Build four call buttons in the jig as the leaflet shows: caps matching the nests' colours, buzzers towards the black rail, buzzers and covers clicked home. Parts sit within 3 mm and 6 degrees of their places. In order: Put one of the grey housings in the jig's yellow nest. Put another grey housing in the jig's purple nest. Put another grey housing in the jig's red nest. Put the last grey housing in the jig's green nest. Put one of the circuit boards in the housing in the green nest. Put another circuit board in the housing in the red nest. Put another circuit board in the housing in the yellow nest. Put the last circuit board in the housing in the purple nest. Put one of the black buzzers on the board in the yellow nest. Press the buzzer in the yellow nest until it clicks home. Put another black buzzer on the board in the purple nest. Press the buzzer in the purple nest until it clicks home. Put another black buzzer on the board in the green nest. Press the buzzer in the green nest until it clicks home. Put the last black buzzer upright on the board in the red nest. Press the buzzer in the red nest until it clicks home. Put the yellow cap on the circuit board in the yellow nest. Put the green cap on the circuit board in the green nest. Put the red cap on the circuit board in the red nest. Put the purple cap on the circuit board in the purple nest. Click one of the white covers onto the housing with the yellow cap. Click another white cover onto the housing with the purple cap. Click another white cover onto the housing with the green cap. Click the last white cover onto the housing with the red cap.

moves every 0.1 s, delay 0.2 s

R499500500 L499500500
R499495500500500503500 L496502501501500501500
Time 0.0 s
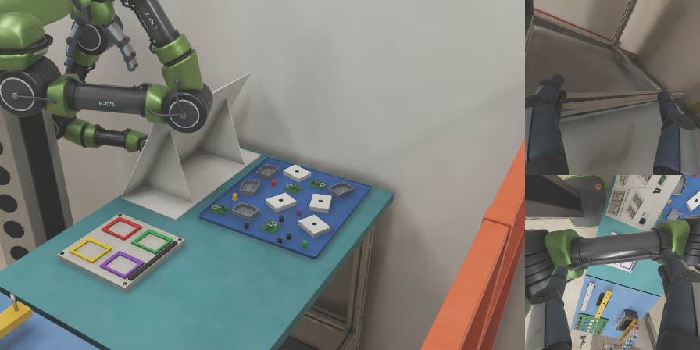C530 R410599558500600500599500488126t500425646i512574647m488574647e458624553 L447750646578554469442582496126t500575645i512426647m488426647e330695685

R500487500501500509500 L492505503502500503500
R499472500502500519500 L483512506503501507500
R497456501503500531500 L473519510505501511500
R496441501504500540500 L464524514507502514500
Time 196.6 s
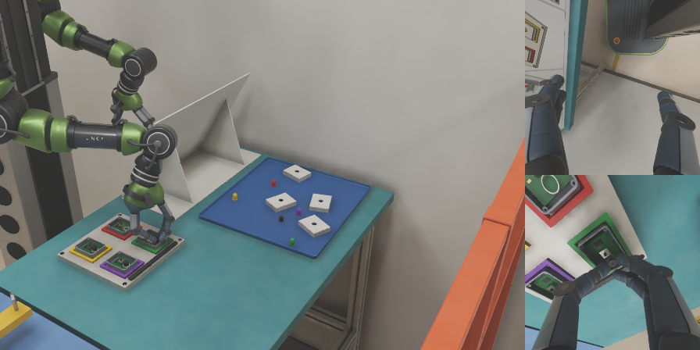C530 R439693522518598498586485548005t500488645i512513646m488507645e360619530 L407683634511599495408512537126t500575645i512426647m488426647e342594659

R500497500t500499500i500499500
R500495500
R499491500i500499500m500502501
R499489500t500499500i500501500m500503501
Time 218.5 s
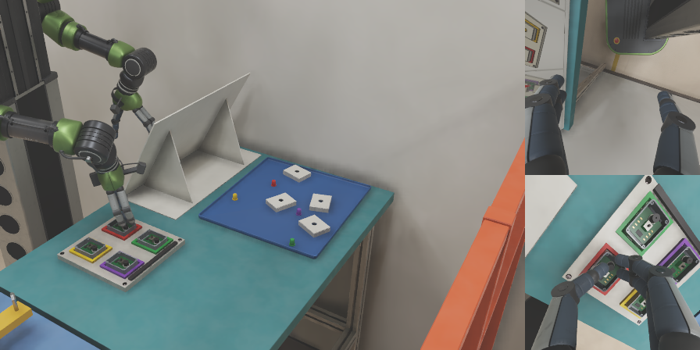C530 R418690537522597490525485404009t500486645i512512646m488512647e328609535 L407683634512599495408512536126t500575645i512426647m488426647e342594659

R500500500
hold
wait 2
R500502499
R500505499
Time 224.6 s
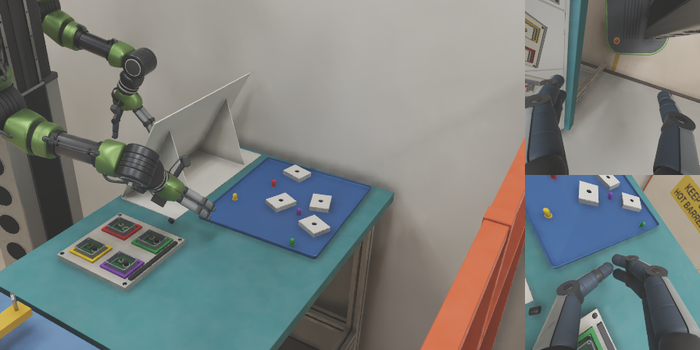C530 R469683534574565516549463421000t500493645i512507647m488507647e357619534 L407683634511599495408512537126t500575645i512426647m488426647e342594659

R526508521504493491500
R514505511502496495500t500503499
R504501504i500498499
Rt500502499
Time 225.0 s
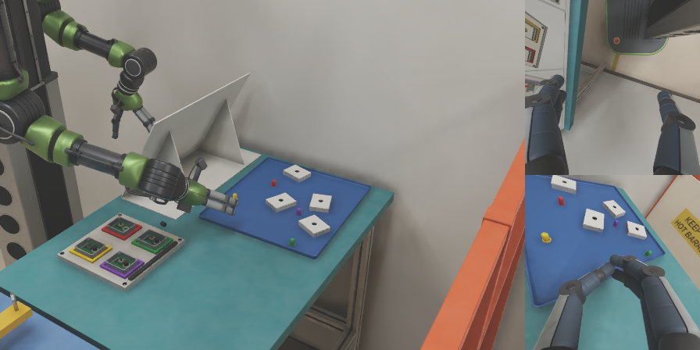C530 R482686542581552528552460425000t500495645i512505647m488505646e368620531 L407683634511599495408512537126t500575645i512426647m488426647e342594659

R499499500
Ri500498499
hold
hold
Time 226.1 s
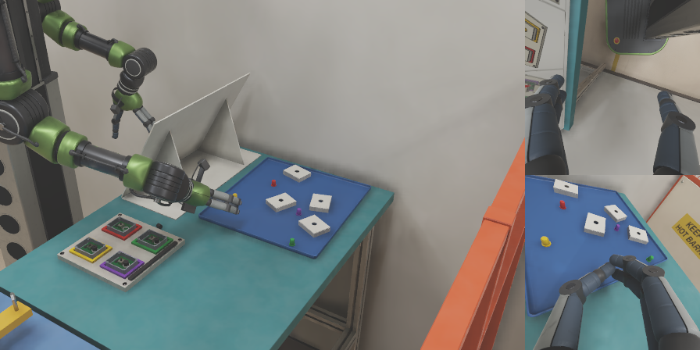C530 R484686543581551530553460425000t500495645i512505646m488505647e369620530 L407683634511599495408512537126t500575645i512426647m488426647e342594659

hold
hold
hold
hold
hold
hold
R500500500
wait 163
R497494500499499501500
R492489500499498503500t500499500i500501500m500500499
R480484501496496508500t500493500i500506500m500506500
R467482501494493513500t500489500i500510500m500511500
R453484502490489518500t500489500i500510500
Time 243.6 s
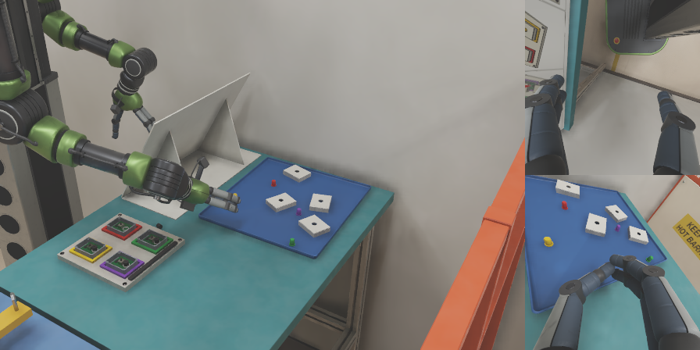C530 R482684543580552530554460426000t500494645i512505647m488505646e368620531 L407683634511599495408512537126t500575645i512426647m488426647e342594659

R443489502488487522500
R438495503485485524500
R437501503484485525500
R440508503484486523500
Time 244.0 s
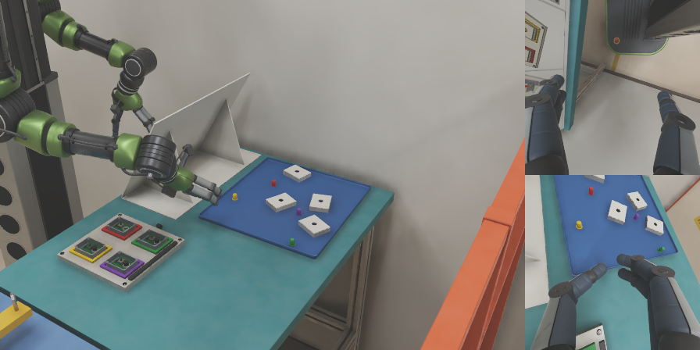C530 R467680544563570532570465438015t500483645i512515646m488515646e362619532 L407683634511599495408512536126t500575645i512426647m488426647e342594659

R445513502484487521500
R452518502486488517500
R460522502488490514500
R471524502491493510500
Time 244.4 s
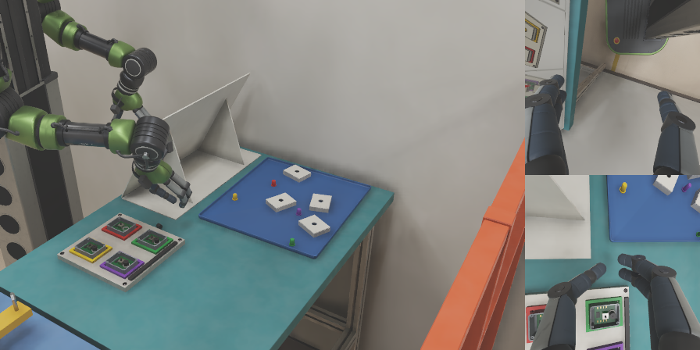C530 R447683545538589526586476455016t500483645i512516646m488516647e356619532 L407683634511599495408512536126t500575645i512426647m488426647e342594659

R480525502494495507500
R489521501
R494516500
R498509500499500501500
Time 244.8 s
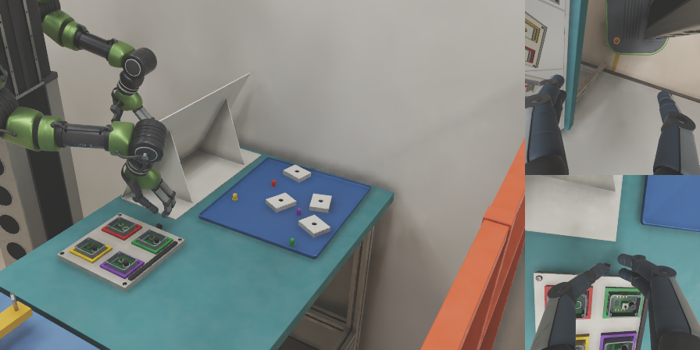C530 R436692546526595519592482465016t500483645i512516646m488516647e354618530 L407683634511599495408512537126t500575645i512426647m488426647e342594659

hold
hold
hold
hold
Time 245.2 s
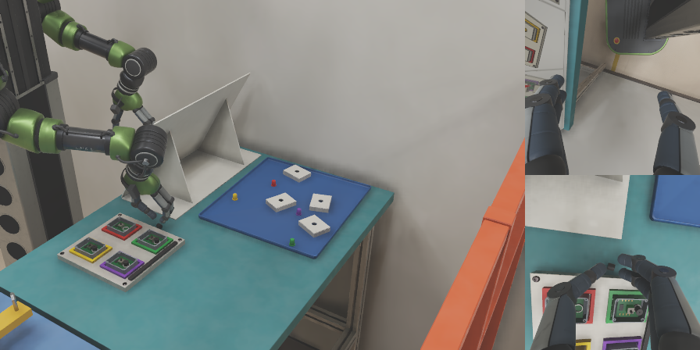C530 R436694546525595519592483465016t500483645i512516646m488516647e355618530 L407683634511599495408512537126t500575645i512426647m488426647e342594659

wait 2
R500504500500499500500
R500508500
R500511500
R500511500
R500510500
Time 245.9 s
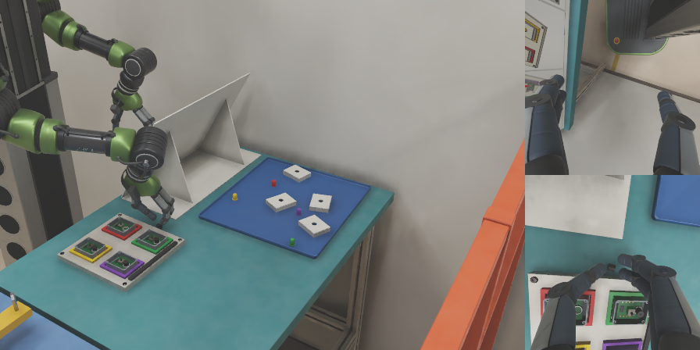C530 R436696546525595519592483466016t500483645i512516646m488516647e355618530 L407683634511599495408512537126t500575645i512426647m488426647e342594659

R500508500
R500505500
hold
Rt500500501
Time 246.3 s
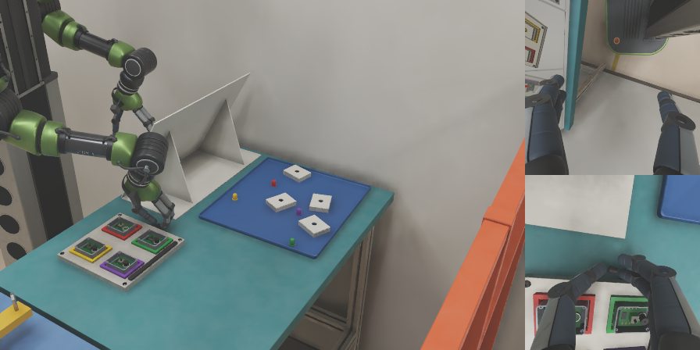C530 R436699546525595519592483466016t500483645i512516646m488516647e356619530 L407683634511599495408512537126t500575645i512426647m488426647e342594659

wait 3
Rt500504500i500496500m500496500
Rt500505500i500495500m500495500
Rm500495500
Rt500504500i500495500m500495500
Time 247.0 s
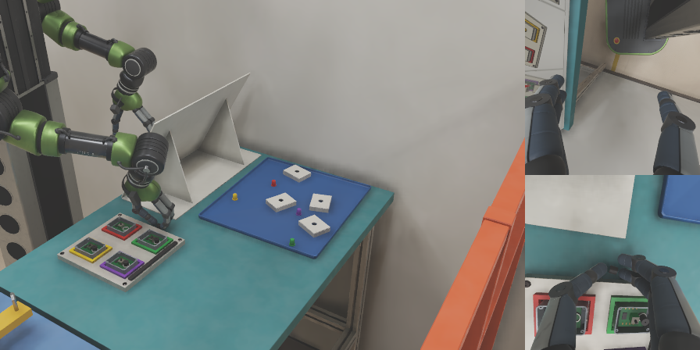C530 R436699546524595519593483466014t500484645i512515646m488515647e356619530 L407683634512599495408512537126t500575645i512426647m488426647e342594659

Rt500499500i500495500m500499500
Ri500495500m500500499
Ri500495500m500500499
Rt500502499i500499499m500497499
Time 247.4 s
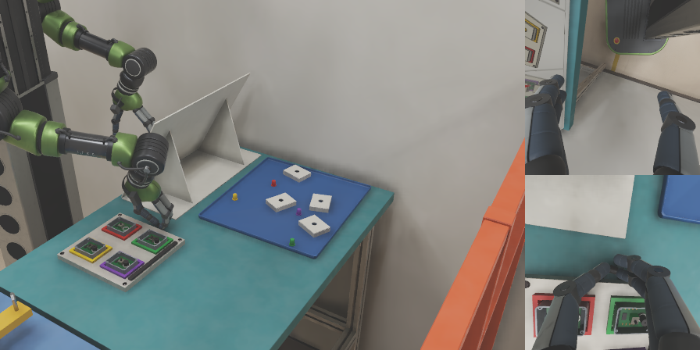C530 R436699546525595519592483466006t500488645i512510647m488512647e356619530 L407683634511599495408512536126t500575645i512426647m488426647e342594659

Rt500505498i500498498m500494498
Rt500506498
hold
Rt500502500i500501501m500496499
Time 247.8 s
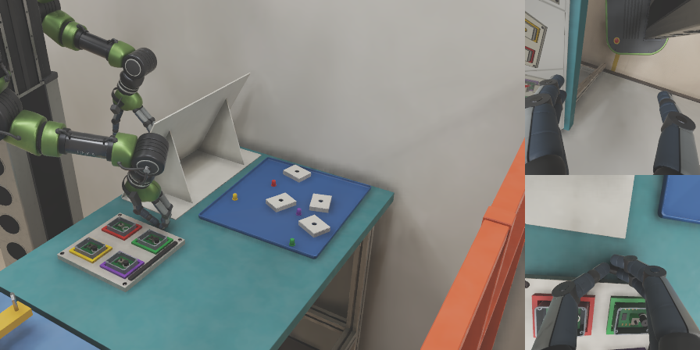C530 R436699546525595519592483466004t500488645i512506646m488512647e356619530 L407683634511599495408512537126t500575645i512426647m488426647e342594659

Rt500501500
hold
hold
hold
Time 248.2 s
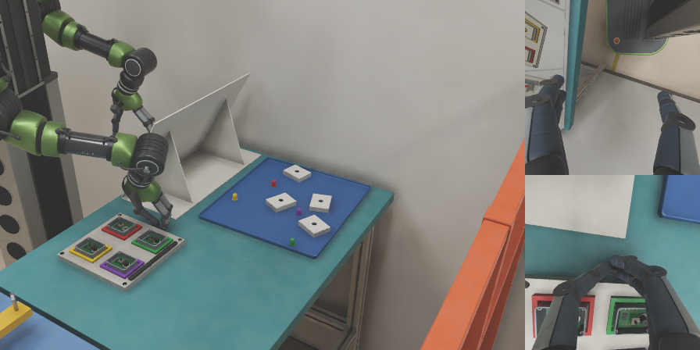C530 R436699546525595519592483466003t500489645i512506646m488512647e356619530 L407683634511599495408512537126t500575645i512426647m488426647e342594659

R500499500
R500498500
R500495500
R500493500
R500491499
R500490499
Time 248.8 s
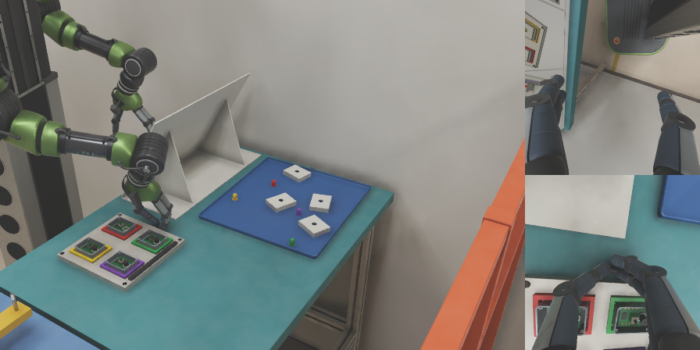C530 R436699546525595519592483466003t500489645i512506646m488512647e356619530 L407683634511599495408512537126t500575645i512426647m488426647e342594659

R500491500
R500494500
hold
R500499500
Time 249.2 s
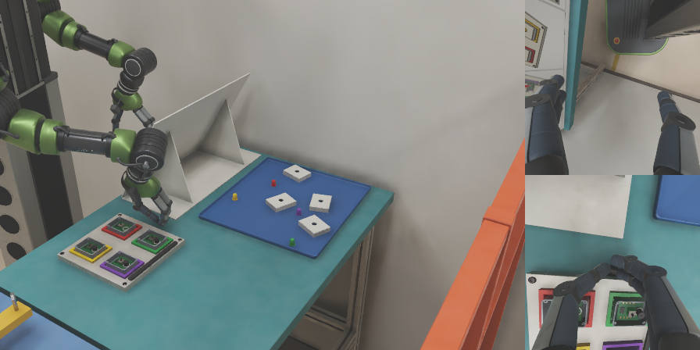C530 R436696546525595519592483466003t500489645i512506646m488512647e355618530 L407683634511599495408512536126t500575645i512426647m488426647e342594659

hold
hold
R501495500
R503490500
R512485501
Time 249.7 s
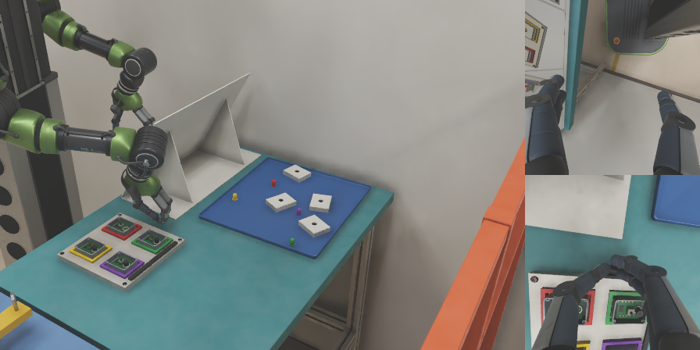C530 R436695546525595519592483466003t500489645i512506646m488512647e355618530 L407683634511599495408512537126t500575645i512426647m488426647e342594659

R524484502
R539485503
R550488504500501500500
R555490505500506500500
